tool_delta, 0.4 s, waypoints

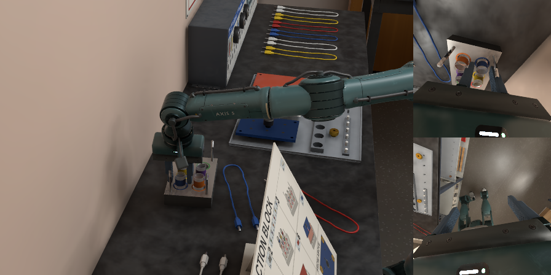R 781 562 1644, 0 100 0, 94 0 35, 110. L -48 831 1175, 2 98 21, -99 0 10, 34. Base. Camera 889, 1 52 85, 100 -2 0

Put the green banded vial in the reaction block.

R500500500 L496500483 B500500500
